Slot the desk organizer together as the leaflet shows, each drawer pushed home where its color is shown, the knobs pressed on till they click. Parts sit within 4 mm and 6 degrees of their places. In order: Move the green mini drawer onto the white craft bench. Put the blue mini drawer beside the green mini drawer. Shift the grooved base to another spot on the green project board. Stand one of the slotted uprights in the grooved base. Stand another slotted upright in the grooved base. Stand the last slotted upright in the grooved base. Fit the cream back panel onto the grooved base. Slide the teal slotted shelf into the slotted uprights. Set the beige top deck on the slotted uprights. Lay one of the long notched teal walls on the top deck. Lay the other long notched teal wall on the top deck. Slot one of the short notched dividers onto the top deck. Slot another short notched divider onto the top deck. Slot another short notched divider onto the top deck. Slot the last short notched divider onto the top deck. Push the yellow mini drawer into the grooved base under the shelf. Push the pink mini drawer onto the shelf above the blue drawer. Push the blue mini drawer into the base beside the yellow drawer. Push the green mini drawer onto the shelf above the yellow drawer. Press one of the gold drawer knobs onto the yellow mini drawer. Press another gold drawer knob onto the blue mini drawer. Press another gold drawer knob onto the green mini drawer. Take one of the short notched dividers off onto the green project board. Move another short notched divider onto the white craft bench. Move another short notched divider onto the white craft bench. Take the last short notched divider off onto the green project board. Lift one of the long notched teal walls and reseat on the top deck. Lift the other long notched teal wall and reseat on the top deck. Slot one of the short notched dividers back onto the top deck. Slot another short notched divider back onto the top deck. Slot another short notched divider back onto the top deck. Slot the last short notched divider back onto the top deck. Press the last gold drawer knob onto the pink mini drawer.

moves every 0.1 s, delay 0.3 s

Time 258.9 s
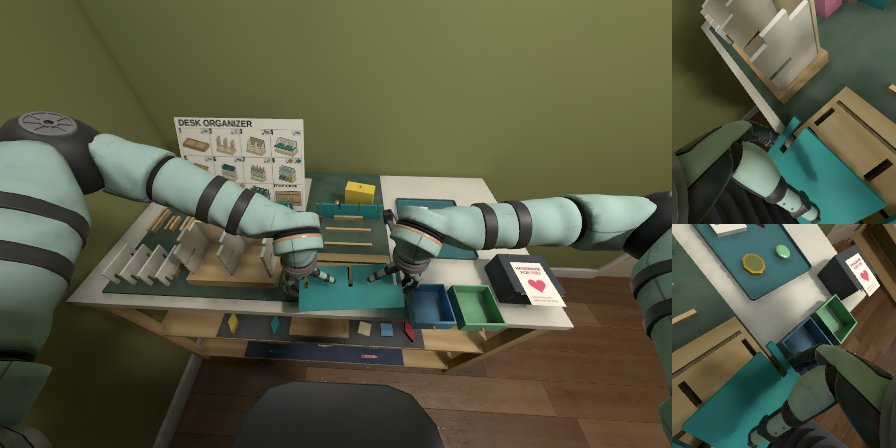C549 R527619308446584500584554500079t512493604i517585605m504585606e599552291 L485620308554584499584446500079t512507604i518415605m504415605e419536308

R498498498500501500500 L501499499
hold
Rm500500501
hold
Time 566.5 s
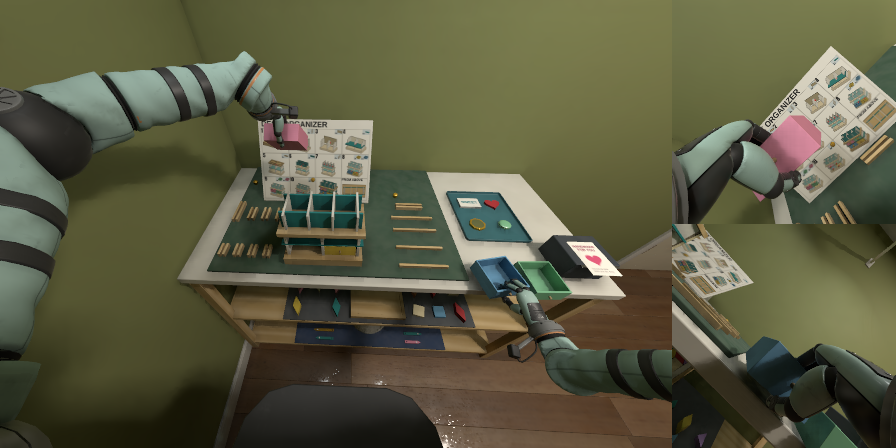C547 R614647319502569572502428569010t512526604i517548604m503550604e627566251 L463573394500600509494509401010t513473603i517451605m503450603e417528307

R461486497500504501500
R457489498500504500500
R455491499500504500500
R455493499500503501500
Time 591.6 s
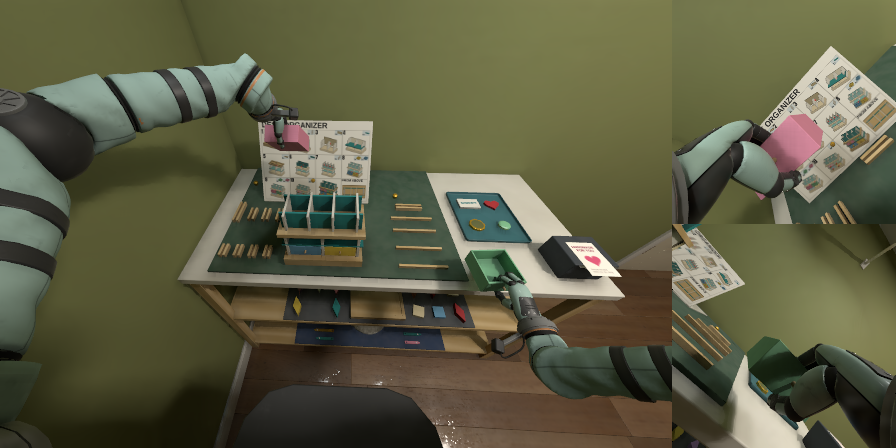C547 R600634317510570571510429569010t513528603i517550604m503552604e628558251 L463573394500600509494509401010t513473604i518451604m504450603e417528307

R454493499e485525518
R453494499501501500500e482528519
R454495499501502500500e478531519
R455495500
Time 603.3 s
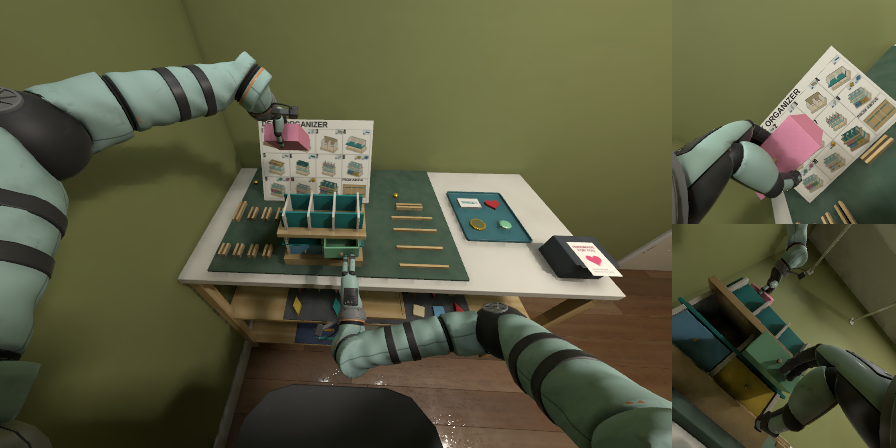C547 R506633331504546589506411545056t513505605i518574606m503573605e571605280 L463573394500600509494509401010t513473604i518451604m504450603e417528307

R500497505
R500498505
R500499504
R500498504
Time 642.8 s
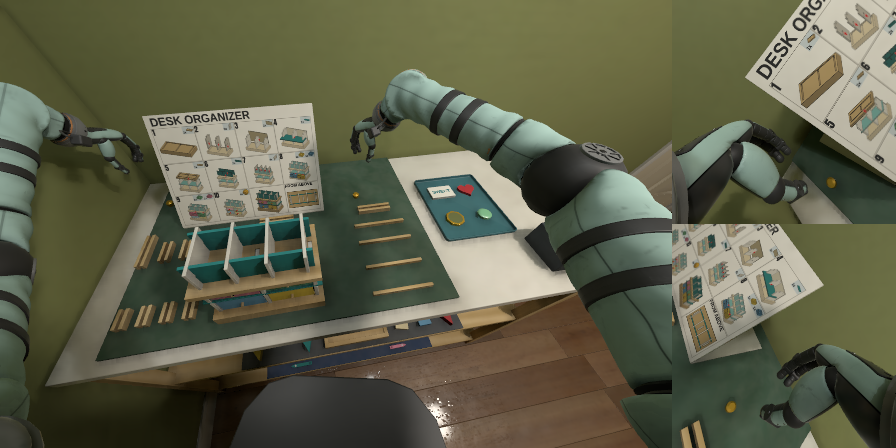C552 R517589380500600499444501583036t513515605i518564606m503563605e571545300 L367588372500600499489499401036t513485605i518436606m503437605e383563282

R501517498e505527507 L501517498e496523503
R501518498e504528508 L501517498e496523503
R501517499e504528508 L501516499e495522503
R501517499e505529508 L501516499e494522502
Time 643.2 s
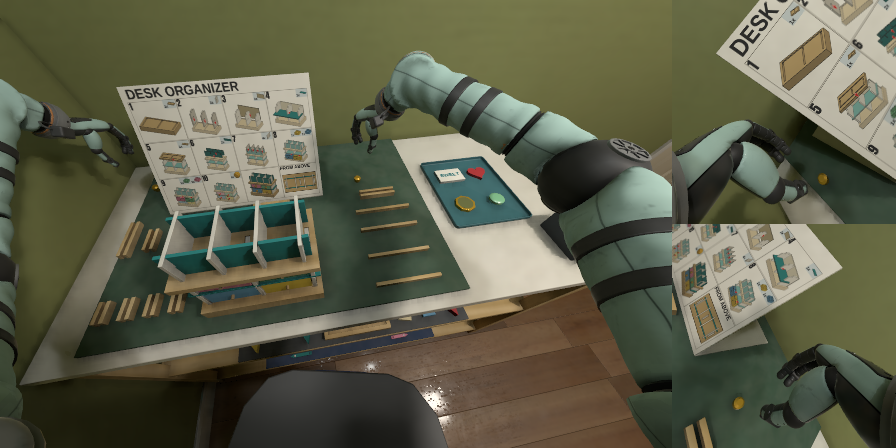C554 R516587374500600499444501583036t513515605i518564606m503563605e574546297 L366586365500600499489499401036t513485605i518436606m503437605e380564275

R501516498e505529509 L501516498e494523501
R501511498e505527509 L501511497e493520501
R501505497501500500500e503521507 L501505497501500500500e494513501
R501499497e500511504 L501499497e497504500
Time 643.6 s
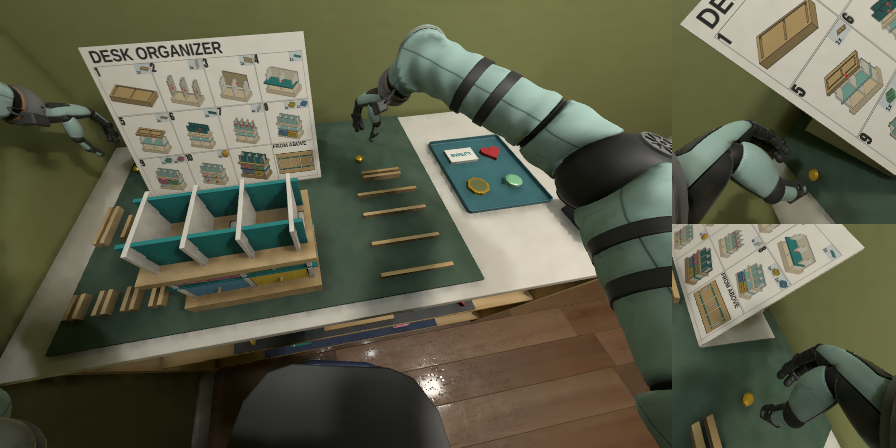C558 R516583368500600499444501583036t513515605i518564606m503563605e577546293 L366582358500600499489499401036t513485605i518436606m503437605e377561268

R500495497e497503501 L501495497
hold
hold
hold
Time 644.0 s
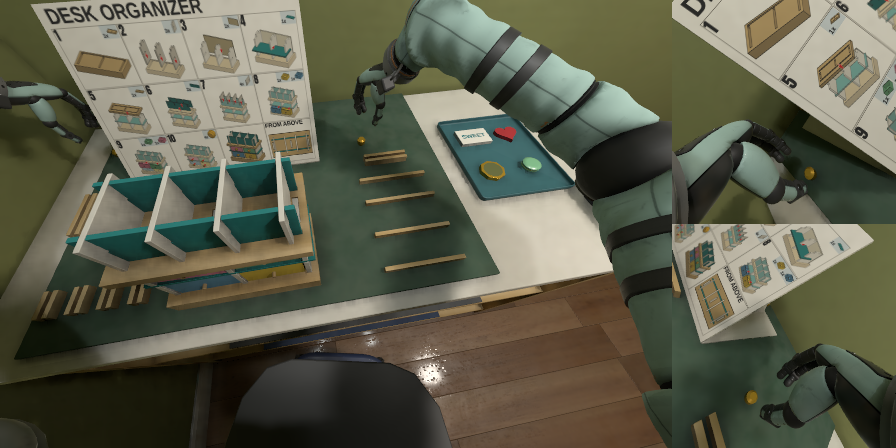C560 R515576362500600500444500583036t513515605i518564606m503563605e580546291 L366575353499600500489500401036t513485605i518436606m503437605e373558262

R501503501 L501503501
R500505501 L501505502
R499509500 L500509503
R498513501 L499513505500501500500
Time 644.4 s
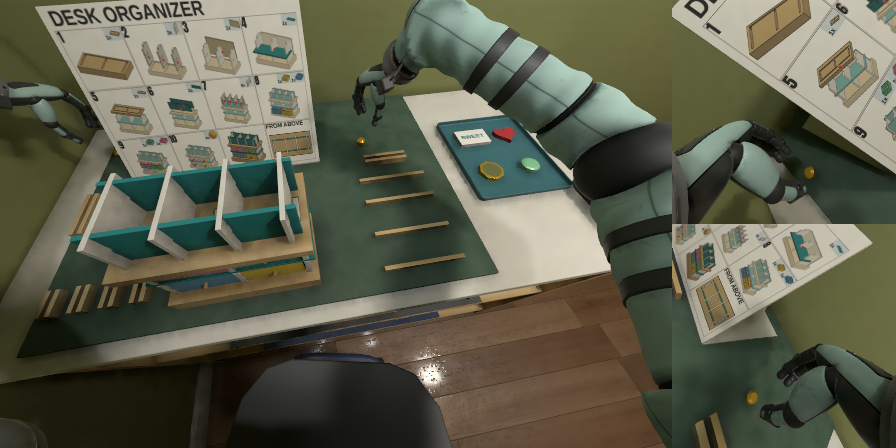C560 R515577363500600500444500583036t513515605i518564606m503563605e580546292 L366576353500600500489500401036t513485605i518436606m503437605e373558262

R498517502500500501500 L499517507500502500500
R498519502 L499520508
R498519501 L499520507501501500500
R499518501 L500517504501501500500
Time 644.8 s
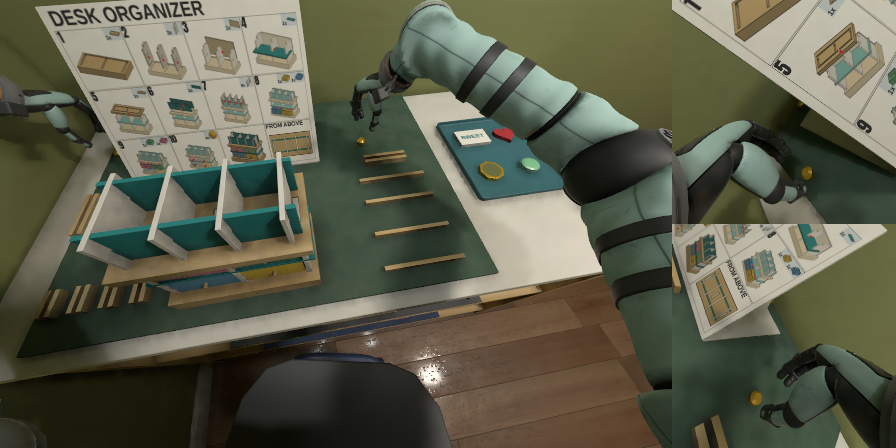C560 R514582364500600500444500583036t513515605i518564606m503563605e579548292 L365581356500600500488500401036t513485605i518436606m503437605e375560264

R500515500 L501514501
R500512499 L501511500
R501509499 L501509499
R501507499 L501507499
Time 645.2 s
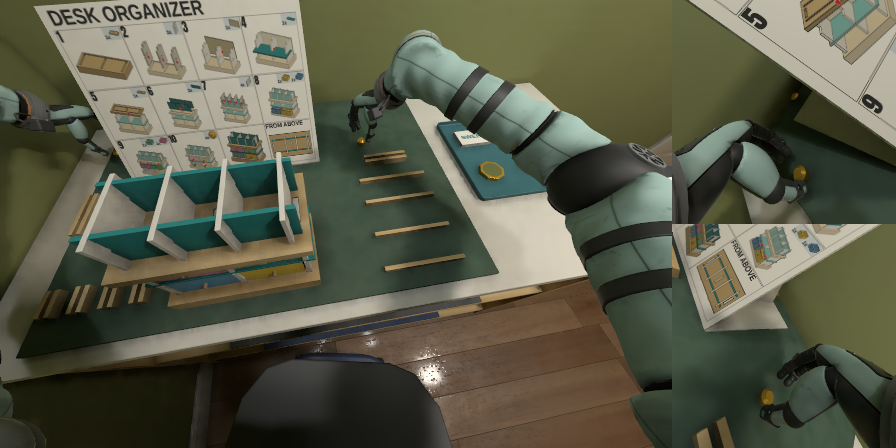C560 R513590365500600500444500583036t513515605i518564606m503563605e577553292 L364590359501600500486501401036t513485605i518436606m503437605e377564266

R501505499 L501504499
R501502499 L501502499
R501500498
hold
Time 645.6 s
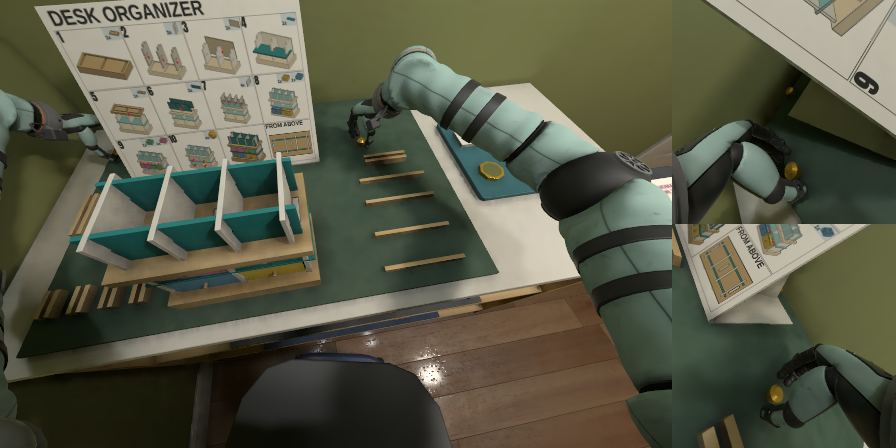C560 R513594365500600500444500583036t513515605i518564606m503563605e577556292 L364594359500600501486501401036t513485605i518436606m503437605e378566267

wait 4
L502498498
hold
hold
hold
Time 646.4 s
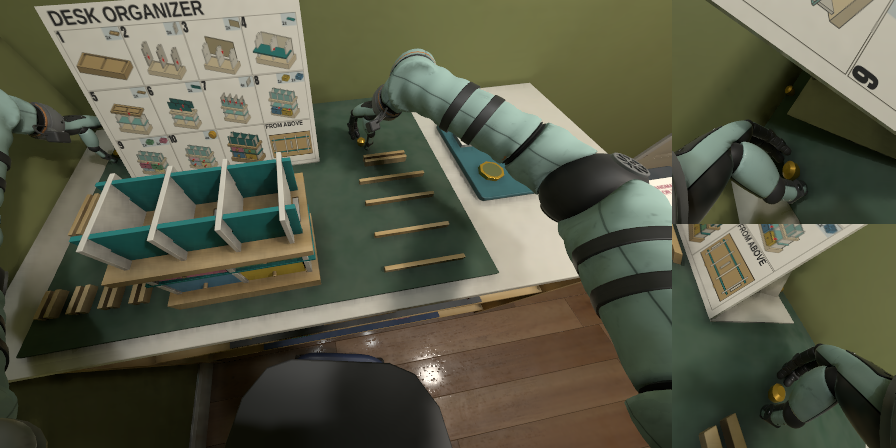C560 R513595365500600500444500583036t513515605i518564606m503563605e577556291 L364595359500600501486501401036t513485605i518436606m503437605e378567267

R501498499t500501500i500498500 L501497499t500499500i500501500
R501497499t500506499i500495499m500498500 Lt500494499i500504499m500502500
R501497499t500503500i500497500 L501497498t500498500i500503500
Rt500505500i500494500m500495500 Lt500495500i500505500m500505500
Rm500495500 Li500504500m500505500
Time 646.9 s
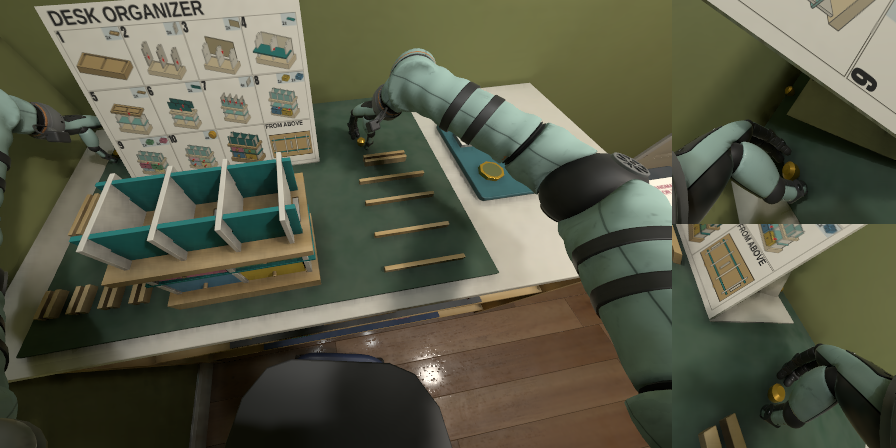C560 R513595365500600500444500583035t513515605i518563606m503563605e577556291 L365595359500600501486501401035t513484605i518437605m503437605e378567266

Rt500504500i500494500m500495500 Lt500496500i500505500m500505500
Rt500504500i500494500m500495500 Lt500496500i500505500m500505500
Rt500504500i500494500m500495500 Lt500496500i500505500m500505500
Rt500504500i500494500m500495500 Lt500496500i500505500m500505500
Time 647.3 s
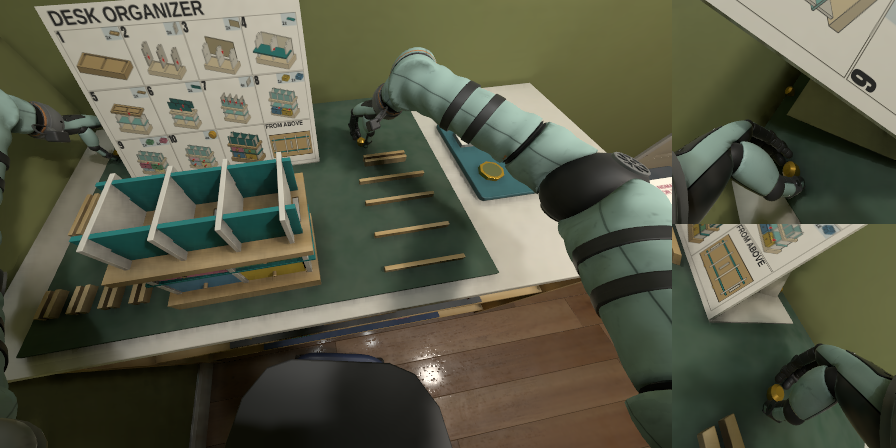C560 R513595365500600500444500583024t513521604i518557606m503558605e577556292 L365595359500600501486501401024t513479604i518442605m503442605e378567266

Rt500499500i500499500m500495500 Lt500496500i500505500m500505500
Rm500495500 Lt499501500i500505500m501500500
Rm500495500 Lt500498499i500502499m500501499
Rt500507498i500494498m500499499 Lt500489497i500505498m500503499
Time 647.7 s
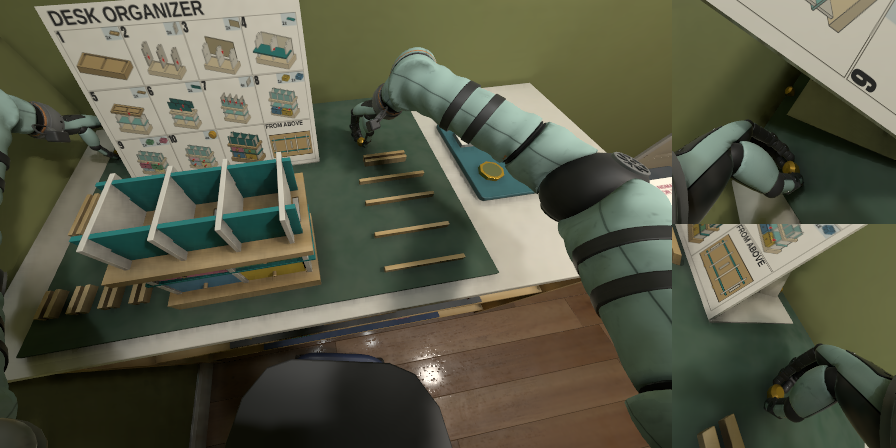C560 R513595365500600500444500583016t513523605i518552606m503552605e577556292 L365595359500600501486501401015t513476605i518448605m503447605e378567266

Rt501515496i499490497m500498498 Lt502481494i499509496m500506498
Lt501485495i499507497
Rt501514496i499491497m500497498 Li499508497
Rt501514496i500490496m501496498 Lt501487496
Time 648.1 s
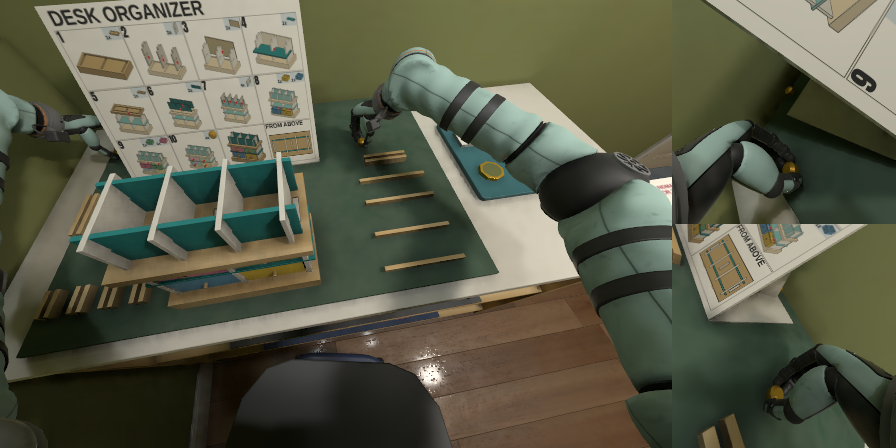C560 R513595365500600500444500583015t513523604i518550605m503550605e577556292 L365595359500600501486501401013t513474604i518450605m503448605e378567266

hold
Rt502514496
R501497499i499491497 L501496499
R501494498 L501494499
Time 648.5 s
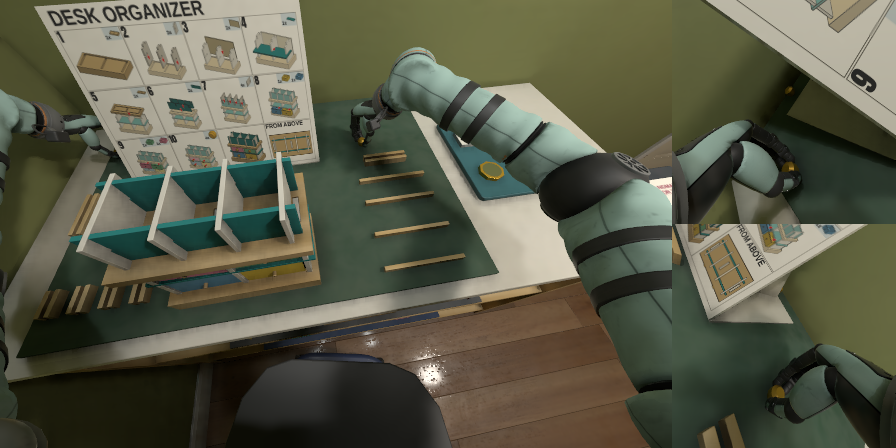C560 R513595365500600500444500583013t512524604i518549605m503550605e577556292 L365595359500600501486501401011t513473604i517450605m503448605e378567266

R501491497 L501491498
R502489496 L502488496
R504486493500498500500 L502486493500501500500
R506484490500497500500 L503484491500502500500
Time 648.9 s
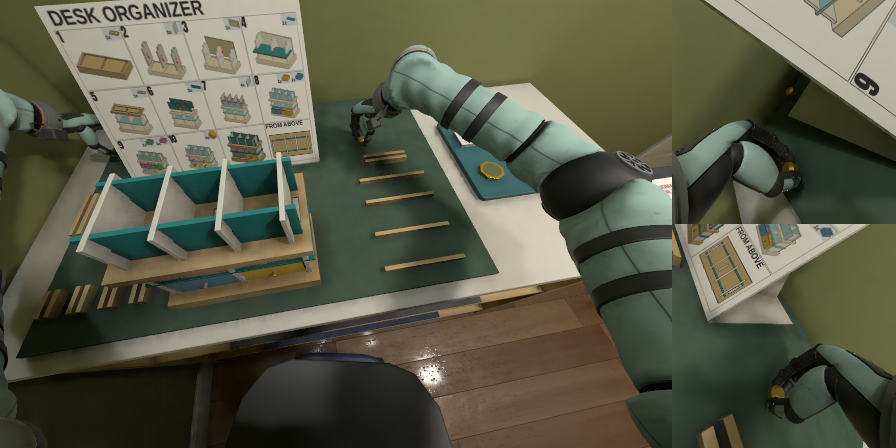C560 R514594365500600500444500583013t512524604i518550605m504550605e577556291 L365594359500600500486500401011t513473604i517450605m503448605e378566266

R509483485500496500500 L503481488500502500500
R511484480500495500500 L503480485500503501500
R513484477500494500500t503516495i499489496m500495498 L504481482500503500500m501507497
R515485476500493500500t504518494i499488495 L504483481499503500500t501485495i500510497m501508497
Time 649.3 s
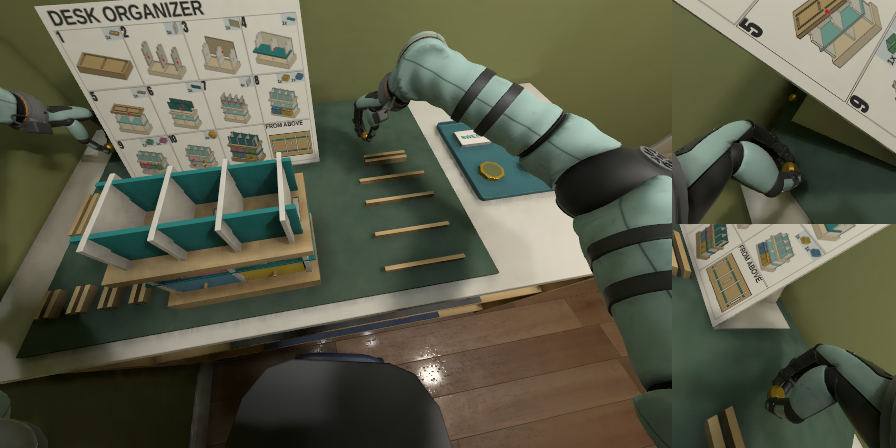C560 R515588362500600500441500581013t512524604i518550605m504550605e580554291 L365588356500600501484501401011t513473604i517450605m503448605e376564265

R514487478499493500500t504520493i499486494m500494497 L503484483499503500500t501483494i500511496m501508496
R511490482499495500500m500494498 L503487486500503500500t501481493m500509496
R509493488499496500500 L503490490500502499500t501484495i499508497m500508497
R506495493i499487495 L502493493t501487496i499506498m500506497
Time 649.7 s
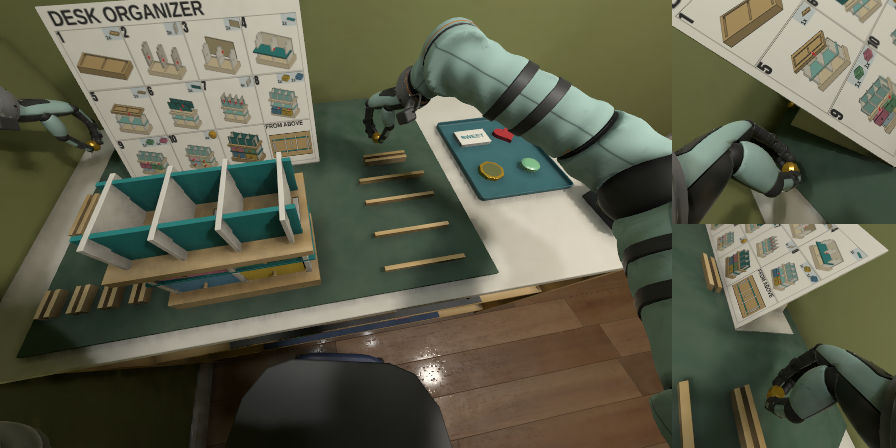C560 R521582353500600501434499575013t513525604i518549605m504550605e590551287 L366581349499600500480500402011t513473604i518451605m504448605e372562259

R503497496t502514496i499490496m500497498 L501496496500501500500
R502498498
hold
hold
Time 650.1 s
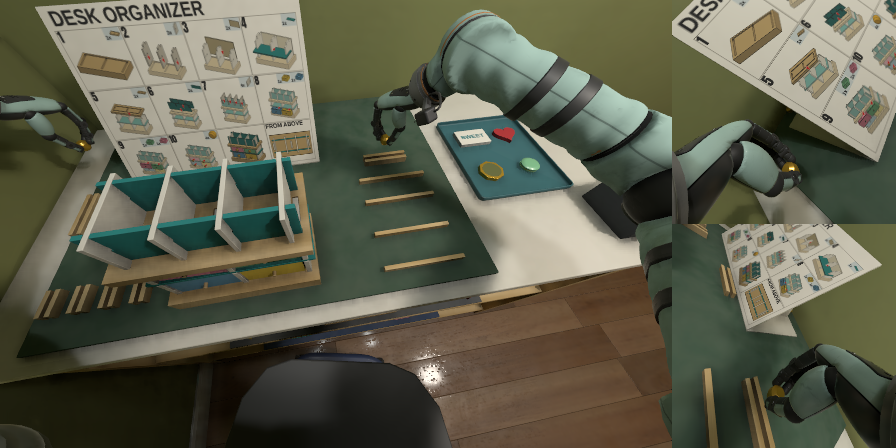C560 R523580348500600500430500572012t513525604i518549605m503549605e595550285 L367577346500600500478500403011t513473604i518451605m503448605e370560256

L501497499
R501493498e498495499 L501492499e502494503
R501486498e497488497 L501485498e502486502
R501479497501500500500e495482495 L501479497e503479500
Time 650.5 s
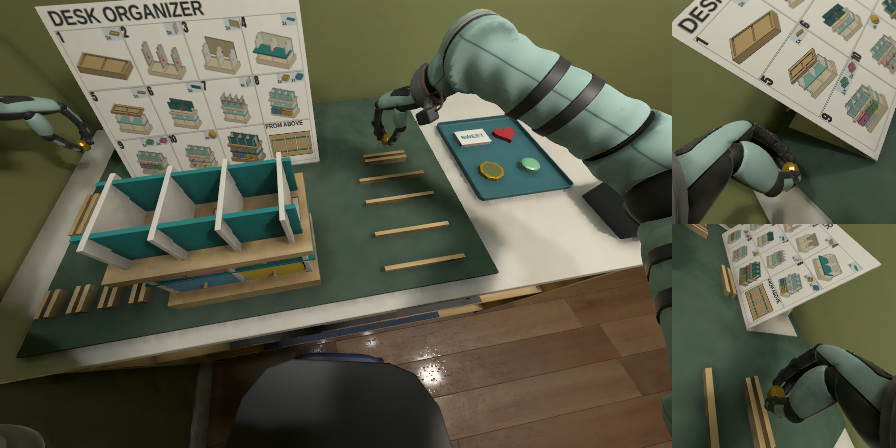C560 R524580348500600500430500572013t513524604i518549605m503549604e595550284 L367578346500600500477500403011t513473604i518451605m503448605e370560255

R501476497e493480494 L501476497501500500500e504475500
R501473498e492476494 L501472498e505472501
R501474499e492476494 L501473499e506474503
R501476499501500500500e492478495 L501475499e506476503
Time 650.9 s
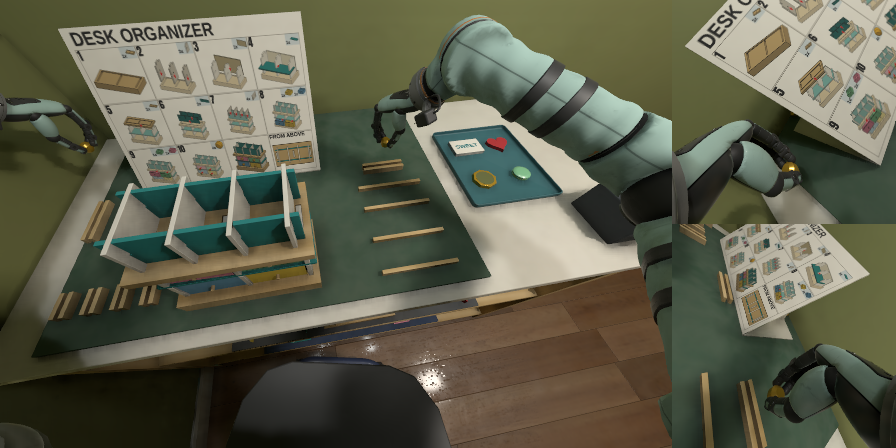C558 R524579351500600501430500572013t513524604i518549605m503549604e595551286 L367577349500600501477500403011t513473604i518451605m503448605e370560258

R501479499e493481495 L501479499e506478502
R501480499e492481495 L501480499e506479502
R501479499e491480495 L501479499e507479503
R501479499e491480495 L501478499e507478503
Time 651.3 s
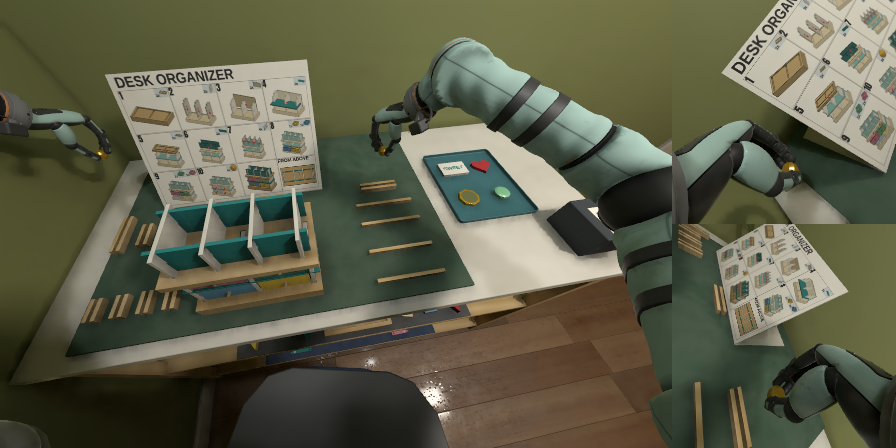C555 R525581358500600501431499572013t513524604i518549605m503549604e592553290 L367579356500600501477501403011t513473604i518451605m503448605e372560266

R501479499e491480496 L501478498e507478503
R501479499e491480496 L502478499e507478503
R501480499e491481496 L502479499e507478503
R501479499e491480496 L501479499e507478503
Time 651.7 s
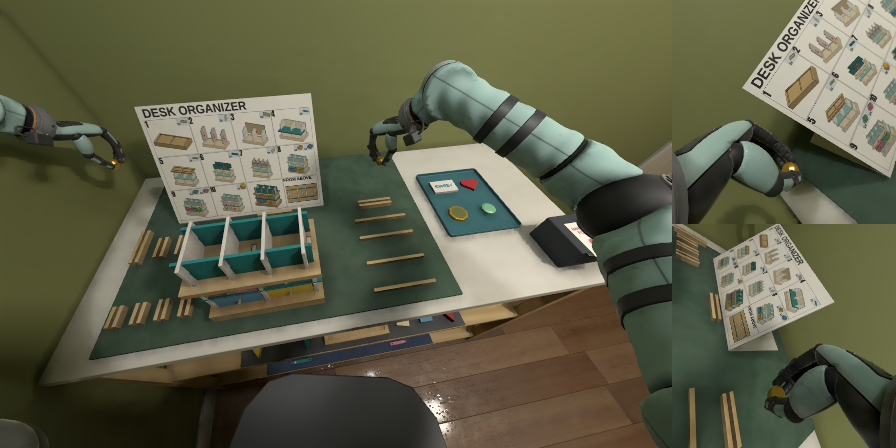C552 R525584364500600501431499572013t513524604i518549605m503549604e590555294 L368582363500600501477501403011t513473604i518451605m503448605e374562272

R501479499e491480496 L501478499e507478504
R501480499e491482497 L501479499e507478504
R501481499500500500500e491483497 L502481499e507479504
R501482499e490483497 L501481499e508479504
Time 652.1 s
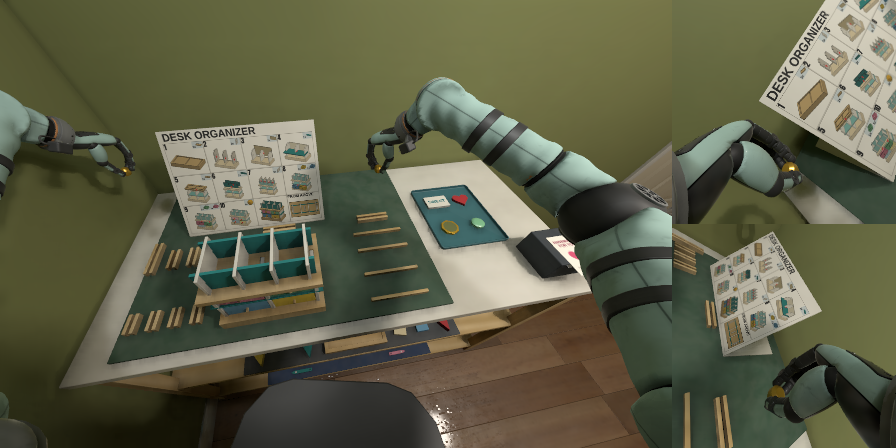C549 R525586370500600501431499572013t513524604i518549605m503550604e587557297 L368584369500600501477501403011t513473604i518451605m503448605e377563278

R501484499t501514496m501497500e491484496 L501483499e508479504
R501489499499500500500e491488497 L502488499e507483504
Re493496499 L502495499499500501500
hold
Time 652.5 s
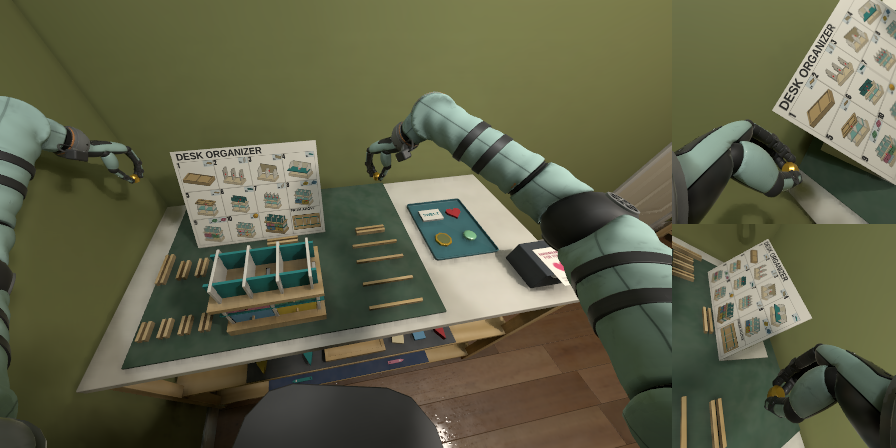C547 R526589375500600501431499572013t513524604i518549605m503550604e585559300 L369587374500600501476501403011t513473604i518451605m503448605e380564283

hold
hold
hold
R501497496 L505496496501501500500
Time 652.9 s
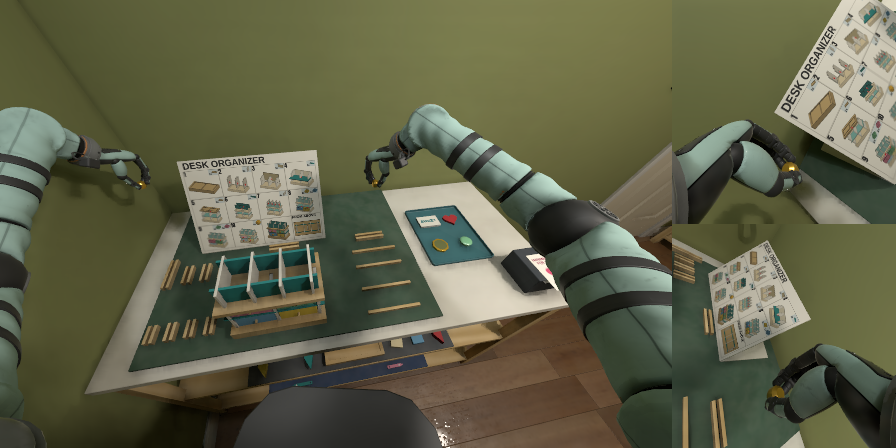C547 R526592377500600500431500572013t513524604i518549605m504550605e583561301 L369590376499600500477500403011t513473604i518451605m503448605e382564286

R502498494501499501500 L510497496501502500500
R503499492 L517498495501504500500
R503500490502499500500 L525498494502506500500
R503501488503498500500 L532499493502508500500i499508497m501507497
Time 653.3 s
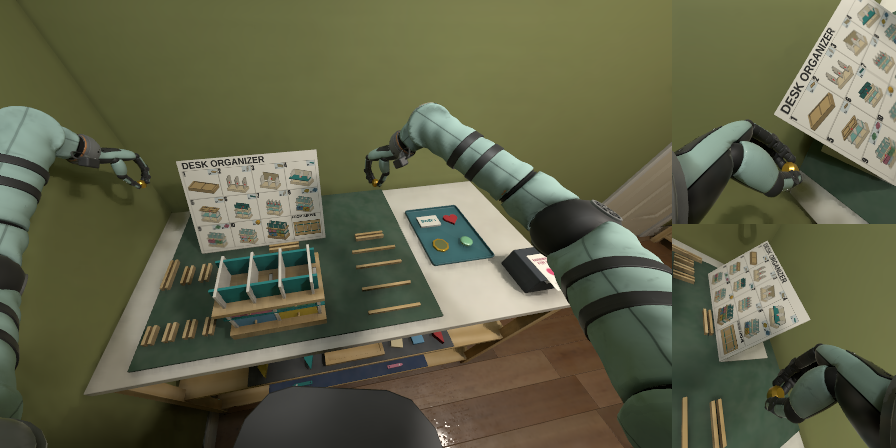C547 R526592376500600500431500572013t512524604i518549605m504550605e583561301 L370589375499600500476500403011t513473604i518451605m503448605e381564285

R504501486503498500500t502515496m500496498 L537499491502509500500t501484495i499509497m501508497
R504501484502498500500t502514496 L540499490503510500500t502482494i499510496
R505501483502497500500t502516495i499489496 L542500491503511500500t502481493i499510496m500509496
R505502483503497500500t503518494i499488496m500495498 L542500491503511500500
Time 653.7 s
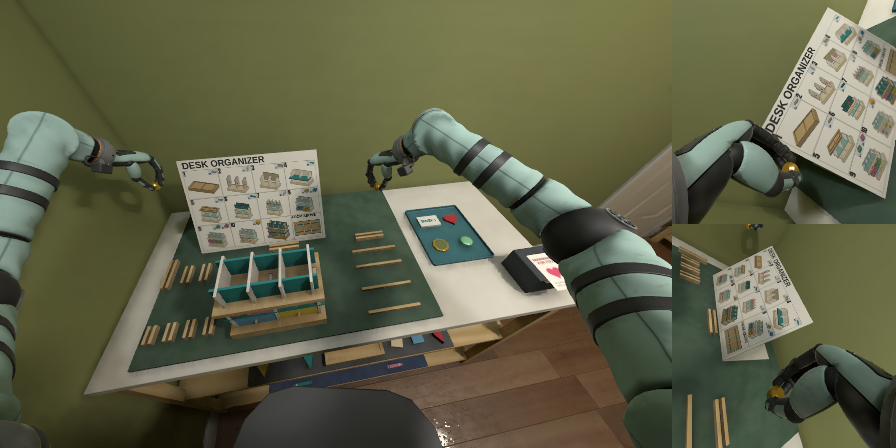C547 R527592372500600504429497570013t512524604i518549605m504550605e588562298 L382590373499600503466503406011t513473604i518451605m504448605e379568281

R504502484503498500500t503520493i499487495 L542499491503511500500
R504501484503498500500 L542500490503511500500
R504501484503497500500i500486494m500494497 L542500490503511500500
R505502484503497500500 L541500490503511500500
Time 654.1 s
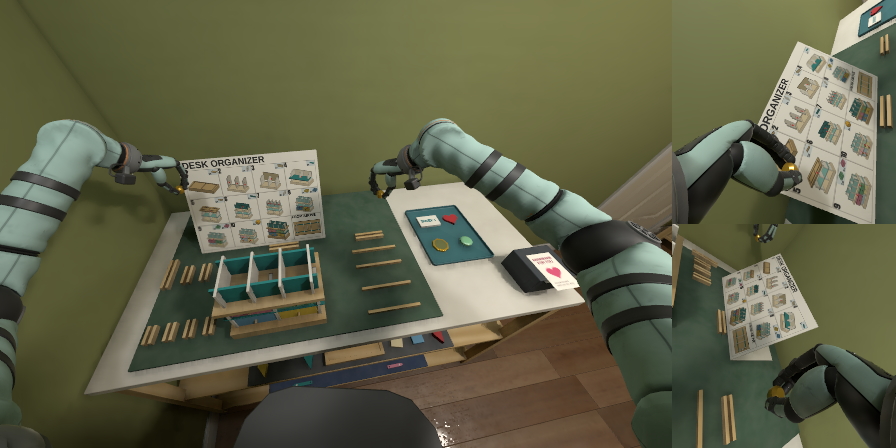C547 R528594366500600508427495568013t513525604i517549605m503550605e594565295 L397590370499600508453506412010t513473604i517452605m503448605e378572278

R505502484502498500500t502513496i500490496m500497498 L540499491503511500500e508511506
R504501485502498500500 L540498491502511500500e510511508
R504502486502498500500t502516495i499490496m501496498 L539498491502510500500t501485495i500508497m501508497
R503501487502498500500t502514496i499490497m501496499 L534499492502508500500t500487496i500507497m501507497
